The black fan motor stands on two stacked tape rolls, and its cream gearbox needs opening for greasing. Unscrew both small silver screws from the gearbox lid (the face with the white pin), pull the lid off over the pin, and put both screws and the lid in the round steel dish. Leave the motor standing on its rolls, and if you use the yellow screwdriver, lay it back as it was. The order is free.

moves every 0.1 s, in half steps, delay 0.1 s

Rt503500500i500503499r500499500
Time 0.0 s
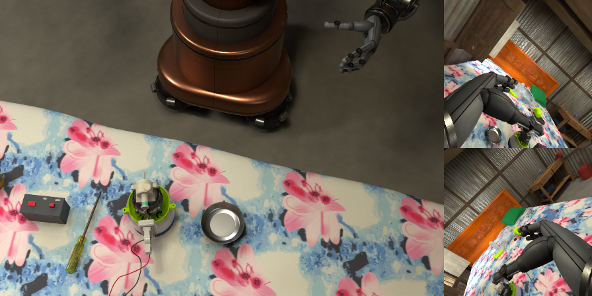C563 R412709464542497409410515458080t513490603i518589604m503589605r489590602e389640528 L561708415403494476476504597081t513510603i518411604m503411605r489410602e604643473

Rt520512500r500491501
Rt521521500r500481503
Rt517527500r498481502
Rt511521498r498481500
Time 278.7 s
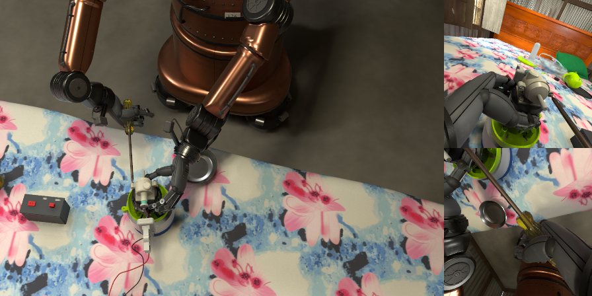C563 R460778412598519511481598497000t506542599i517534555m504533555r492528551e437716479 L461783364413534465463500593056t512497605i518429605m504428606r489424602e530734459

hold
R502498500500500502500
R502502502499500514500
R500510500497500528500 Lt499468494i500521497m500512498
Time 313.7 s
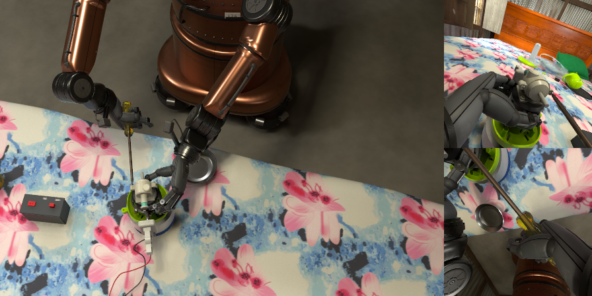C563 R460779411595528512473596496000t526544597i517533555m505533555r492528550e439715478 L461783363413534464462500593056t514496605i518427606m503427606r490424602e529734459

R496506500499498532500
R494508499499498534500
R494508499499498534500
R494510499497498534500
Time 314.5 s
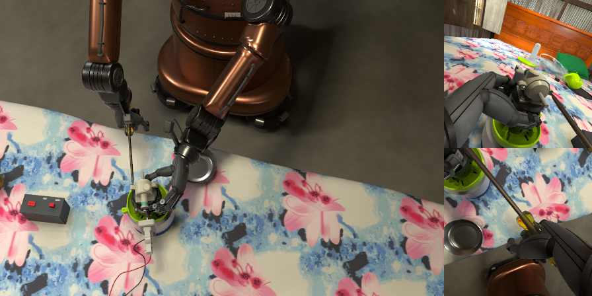C563 R456785411572569510432573491000t526544597i517533555m505533555r492528550e448695476 L461783363413534464462501593056t514496605i518427606m503427606r490424602e530734459

R494504497499500534500
R494504497499500534500
R490504497499498534500 Lt498468495i499522497
R492504497498498526500
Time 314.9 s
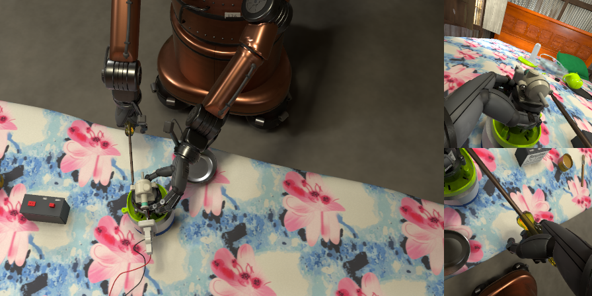C563 R454787411553585508416553490000t526544597i517533555m505533555r492528550e458691475 L461783363413534464462500592056t514496605i518427606m503427606r490424602e529734459

hold
R498498498502498504500
hold
hold
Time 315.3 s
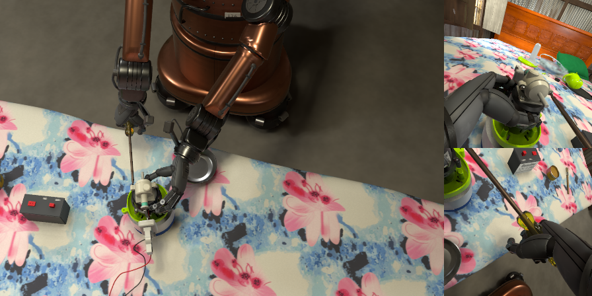C563 R452787411543590507411543488000t526544597i517533555m505533555r492528550e463691475 L461783363413534464462500592056t514496605i517427606m503427606r490424602e529734459

hold
R499498512
R502496522504500498500
R508494517506500477500
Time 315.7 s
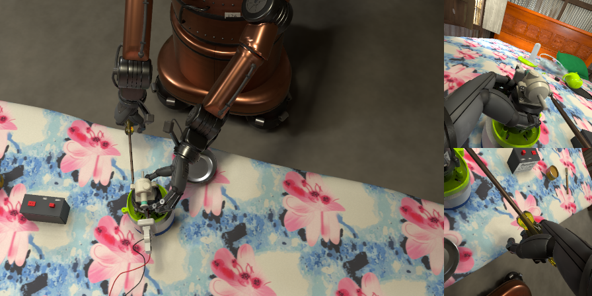C563 R452787412543590507411543488000t526544597i517533555m505533555r492528550e463690475 L461783364413534464462500593056t512496605i517428606m503428606r490424602e530734459

R513494507506500455500
R514486503507502445500
R518482500507502443500
R514482501505500441500
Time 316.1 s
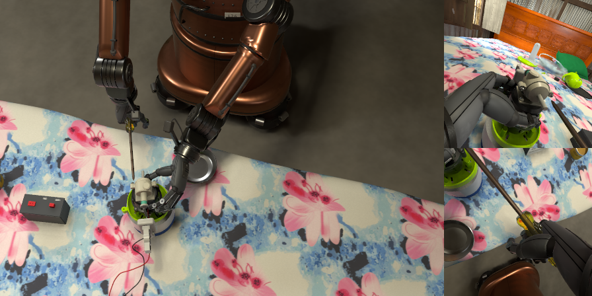C563 R456785414569571511429570492000t526544597i517533555m505533555r492528550e451690476 L461783364413534465463500593056t512496605i517428606m503428606r490424602e530734459

R510482501505500441500
R510482501505502443500
R510482501505502447500
R502486502503500466500
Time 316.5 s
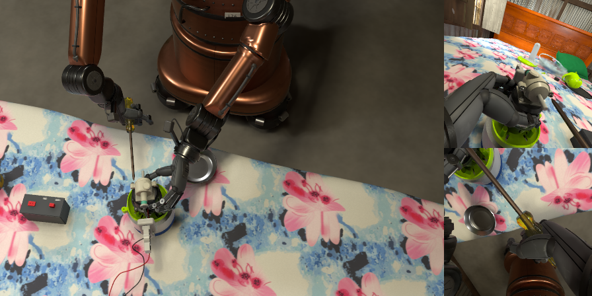C563 R460780414592536513464593496000t526544597i517533555m505533555r492528550e438703478 L461783364413534465463500593056t512496605i517428606m503428606r490424602e530734459

hold
hold
hold
R500500500
R500500496
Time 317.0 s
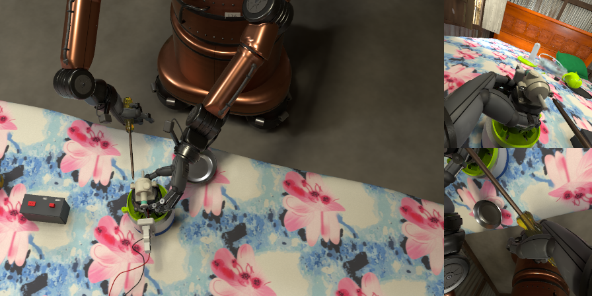C563 R460778414596526513474597497000t526544597i517533555m505533555r492528550e436710479 L461783364413534465463500593056t512496605i517428606m503428606r490424602e530734459

R501500492
R501500490 Lt502468495i500520497r500505500
R501500488
R501500490
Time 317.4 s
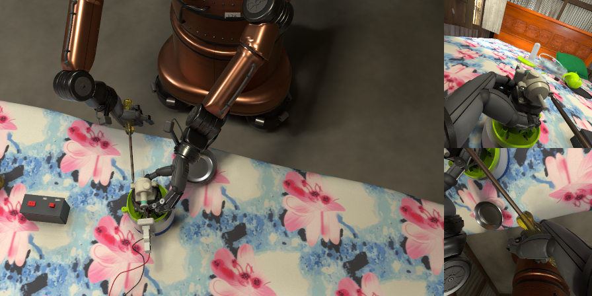C563 R460779413596526513474597497000t526544597i517533555m505533555r492528550e438713478 L461783364413534465463500593056t512496605i517428606m503428606r490424602e530734459

R502498496500500502500
R500500500499500514500
R500506500498500526500
R498506500499500532500
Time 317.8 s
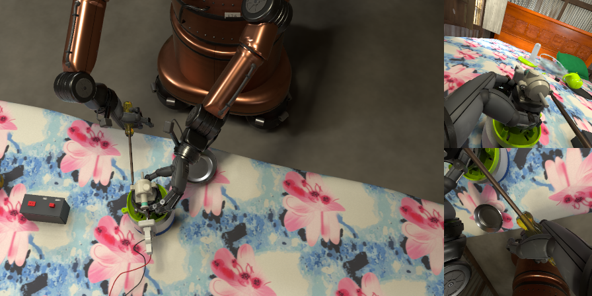C563 R460779411595530512470595496000t526544597i517533555m505533555r492528550e438713478 L461783363413534464462500593056t514496605i518428605m503428606r489424602e529734459

R496508500499498532500
R494510499497498532500
R492510499497498534500
R492504499499498534500
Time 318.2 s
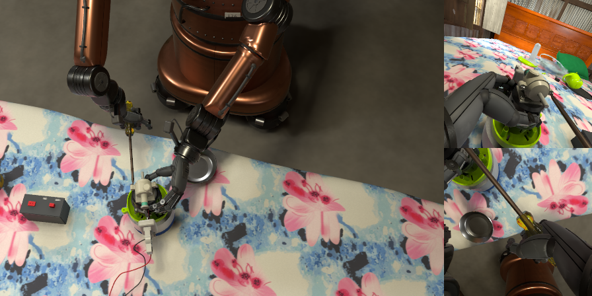C563 R459783411585552511449586493000t526544597i517533555m505533555r492528550e442701477 L461783363413534464462501593056t514496605i518428605m503428606r489424602e530734459

R496506496499500534500 Lt499468494r500505500
R494508497497500534500
R492508497497498532500
R492504499499498532500
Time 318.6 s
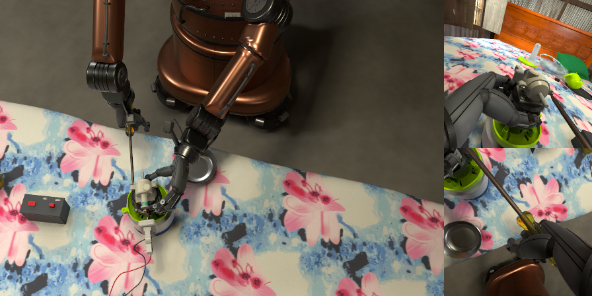C563 R456785411569572509429570491000t526544597i517533555m505533555r492528550e449694476 L461783363413534464462501593056t514496605i518428605m503428606r489424602e529734459

R490504497499498534500
R490502497499498534500
R492504497499500532500 Lt498468495i500522497m501512498
R496502498500500520500
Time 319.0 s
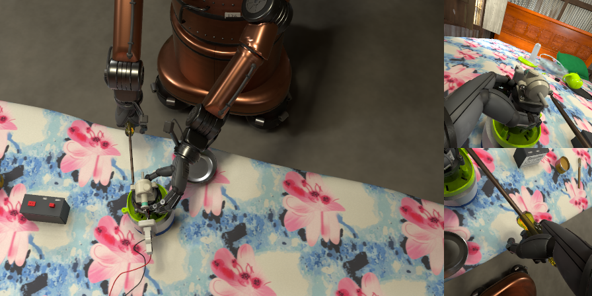C563 R453787411550586508414551489000t526544597i517533555m505533555r492528550e459691475 L461783363413534464462501593056t514496605i518427605m503427606r489424602e530734459

hold
hold
R499496510
R498498518502498498500
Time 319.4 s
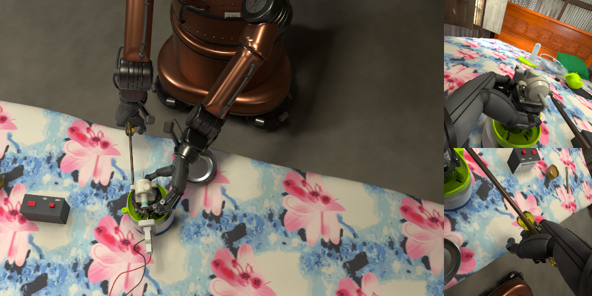C563 R453788411543590506410543489000t526544597i517533555m505533555r492528550e463691475 L461783363413534464462500592056t513496605i518428605m504427606r489424602e530734459

R503496514504498478500
R513490507508500455500 Li499520497m500511498
R514484503507500445500
R514484503505500443500
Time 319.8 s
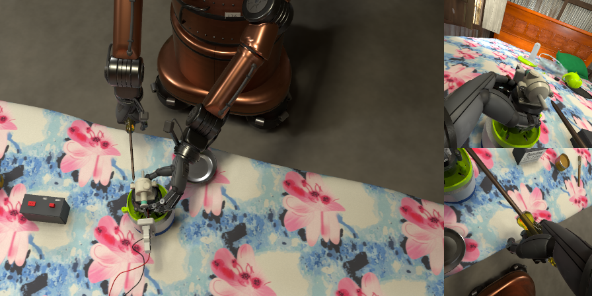C563 R454787413557582509419558490000t526544597i517533555m505533555r492528550e455689476 L461783364413534465463500593056t512497605i518428605m504428606r489424602e530734459

R512484501505500443500
R510480501507500443500
R508478501507500441500
R508480501505502445500
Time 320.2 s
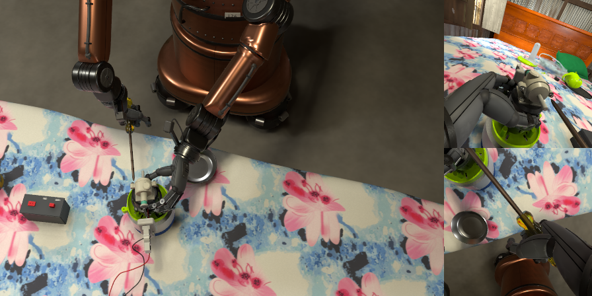C563 R458782414585550513450586494000t526544597i517533555m505533555r492528550e440699478 L461783364413534465463500593056t512497605i518428605m504428606r489424602e530734459

R504490502501502468500
R500496500499500488500 Lt501467495r501506501
R500498500
hold
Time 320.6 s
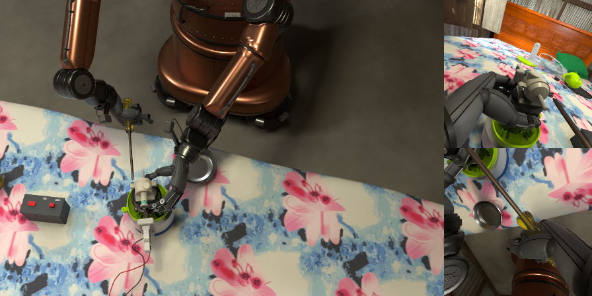C563 R460779414596526513474596496000t526544597i517533555m505533555r492528550e436710479 L461783364413534465463500593056t512497605i518428605m504428606r489424602e530734459

Lt502467495r500505500
R502500498
R501500494
R501500490
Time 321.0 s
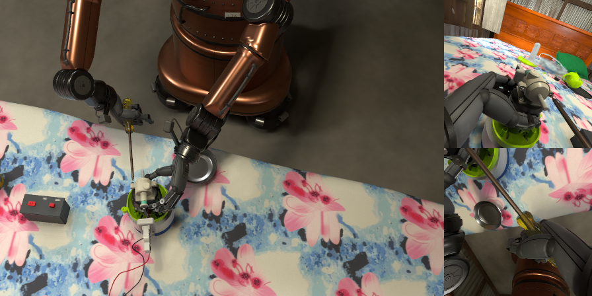C563 R460779413596526513474597496000t526544597i517533555m505533555r492528550e436711479 L461783364413534465463500593056t512497605i518428605m504428606r489424602e530734459

R501498490
R501498492
R502498496500500502500
R502502498499500514500
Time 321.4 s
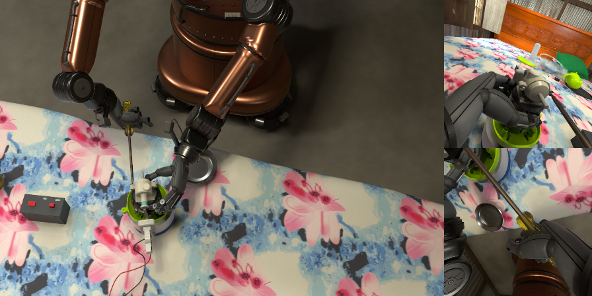C563 R460779412596526513474597496000t526544597i517533555m505533555r492528550e438716478 L461783363413534464462500593056t513496605i518428605m504428606r489424602e530734459

R498504500498498526500
R496506500499498532500
R498508498499500532500
R498508498497500532500
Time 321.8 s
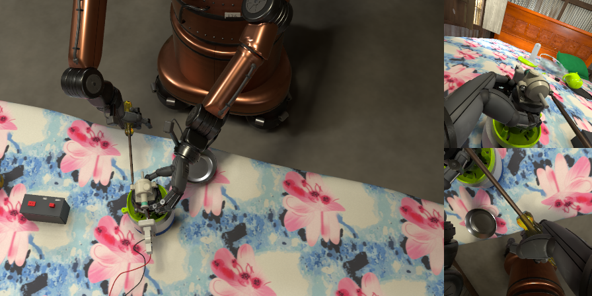C563 R459781412589544512457590494000t526544597i517533555m505533555r492528550e439706478 L461783363413534464462500593056t514496605i518428605m504428606r489424602e530734459

R494508499497498534500
R492506499499498534500
R492506497499498534500
R492508497497498534500
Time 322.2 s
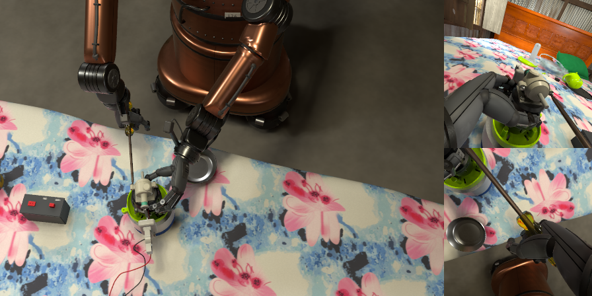C563 R457784411576564510436577492000t526544597i517533555m505533555r492528550e445697476 L461783364413534464462501593056t513496605i518428605m504428606r489424602e530734459

R492508497497498534500
R494504499499500534500
R494502499499500532500
R490502497499498532500
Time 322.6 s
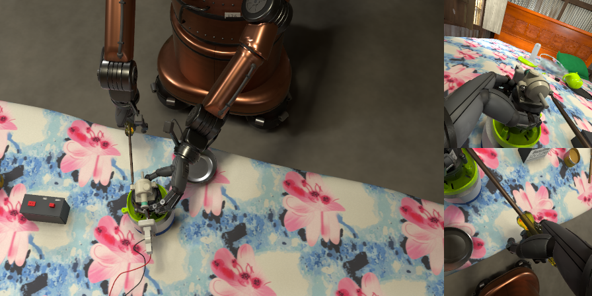C563 R454787411558581508419558490000t526544597i517533555m505533555r492528550e454692475 L461783363413534464462501593056t513496605i518428605m504428606r489424602e529734459

R490504497499498532500
R498502496500500520500
R500498498501500508500
hold
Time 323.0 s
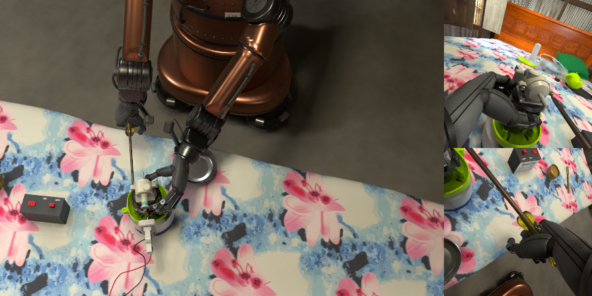C563 R452788411543590506411543489000t526544597i517533555m505533555r492528550e463691475 L461783363413534464462501593056t514496605i518428605m504428606r489424602e530734459

hold
Lt499468494r501505500
hold
R500498502500500500500
R501500510
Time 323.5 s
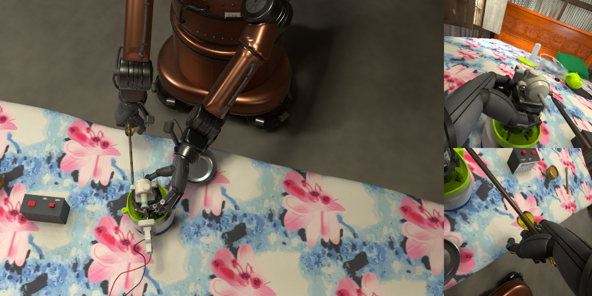C563 R452788411542590506410543489000t526544597i517533555m505533555r492528550e463691475 L461783363413534464462501593056t513496605i518428605m504428606r490424602e530734459

R500496518504498496500
R503494516506498477500
R513488507508500455500
R514486501507500445500
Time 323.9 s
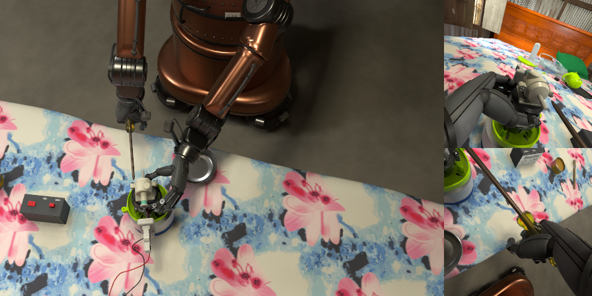C563 R454787414553584509416554489000t526544597i517533555m505533555r492528550e459688475 L461783364413534465463500593056t512497604i518428605m504428606r490424602e530734459

R514486501505500443500
R516482501505502443500
R514480501505502443500
R510480501505500441500
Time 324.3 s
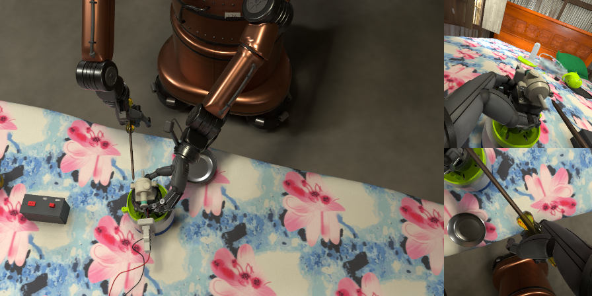C563 R458783414583555511446584493000t526544597i517533555m505533555r492528550e443695477 L461783364413534465463500593056t512497604i518428605m504428605r490424602e530734459

R506480501505500445500
R502486502503500468500 Lt502467495
R500494502501500488500
hold
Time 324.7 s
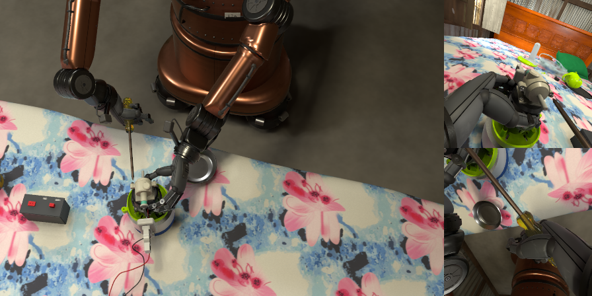C563 R460779414596526513474597496000t526544597i517533555m505533555r492528550e436709479 L461783364413534465463500593056t512497604i518428605m504428605r490424602e530734459

hold
hold
R502500496
R501500492
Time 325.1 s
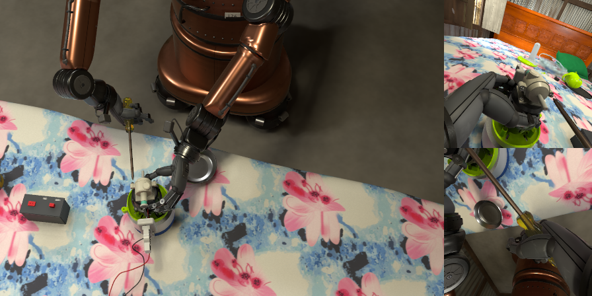C563 R460779414596525513475597496000t526544597i517533555m505533555r492528550e435710479 L461783364413534465463500593056t512497604i518428605m504428605r490424602e530734459

R501500490
R501500490
R501498490
R502496496500500502500
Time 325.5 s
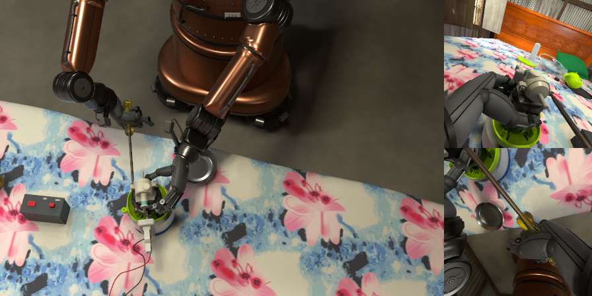C563 R460779412596525513475597496000t526544597i517533555m505533555r492528550e438715478 L461783364413534464462500593056t513496605i518428605m504428605r490424602e530734459

R502502500499500514500
R498506502498498526500
R496510500497498532500
R494510499497498534500
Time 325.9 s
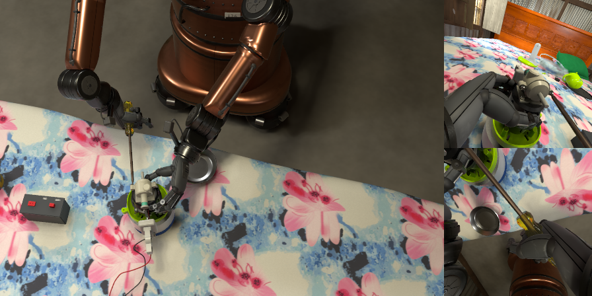C563 R460781412592538512463593495000t526544597i517533555m505533555r492528550e438709478 L461783364413534464462500593056t514496605i518428605m504427605r490424602e530734459

R494506499499498534500
R496506496499500534500
R496508496497500534500
R492508499497498534500
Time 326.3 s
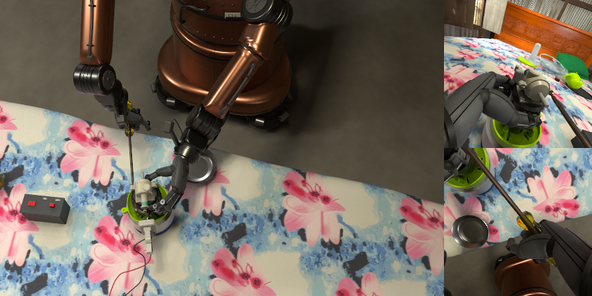C563 R458784411580560510441580492000t526544597i517533555m505533555r492528550e443699477 L461783363413534464462501593056t514496605i518428605m504427605r490424602e530734459

R492504499499498532500
R496506496499500532500
R494504497499500534500
R492504497499498534500
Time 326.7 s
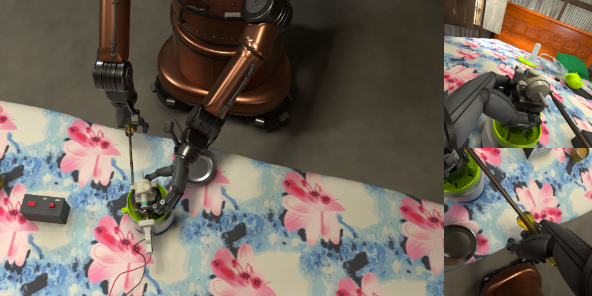C563 R455786411563577508423563490000t526544597i517533555m505533555r492528550e451693476 L461783363413534464462501593056t514496605i518428605m504427605r490424602e530734459

R490504497499498534500
R490504497499498532500
R496500498500498520500
R500498498
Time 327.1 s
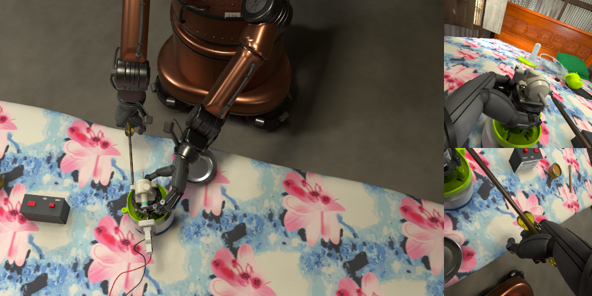C563 R452788411543590507411544488000t526544597i517533555m505533555r492528550e461691475 L461783363413534464462500593056t514496605i518428605m504427605r490424602e529734459

hold
hold
hold
R499498512
R502498522502500498500 Lt499468494
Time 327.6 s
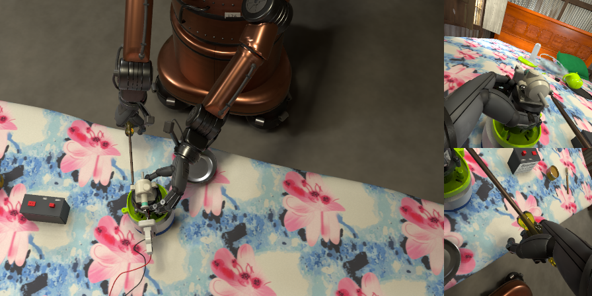C563 R452788411542590506410543488000t526544597i517533555m505533555r492528550e463691475 L461783363413534464462500593056t514496605i518428605m504427605r490424602e530734459

R507496515504500478500
R515490507508500455500
R514486503507500445500
R514480503507500443500
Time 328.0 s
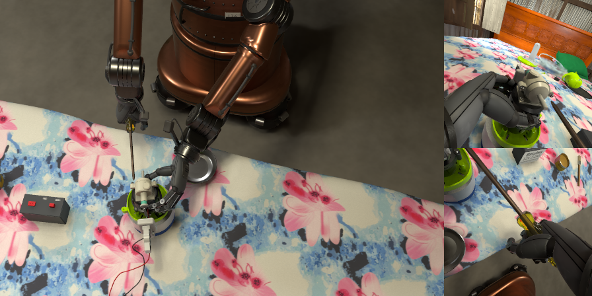C563 R455787414557582509419557490000t526544597i517533555m505533555r492528550e455689476 L461783364413534465463500593056t512497604i518428605m504428605r490424602e530734459

R512478501507500443500
R514482501505502441500
R512482501505502441500
R504480502505500447500
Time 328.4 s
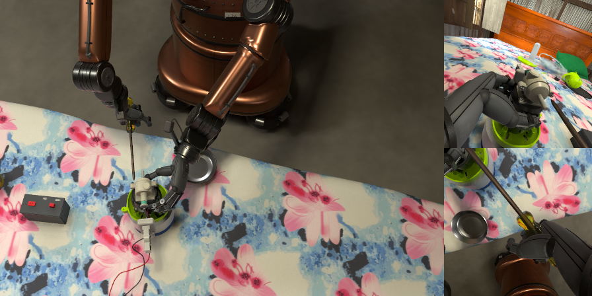C563 R459782414586550512450587494000t526544597i517533555m505533555r492528550e440698478 L461783364413534465463500593056t512497604i518428605m504428605r490424602e530734459

R500486502503500468500
Lt502467495i499520498m499511498
hold
R500498500
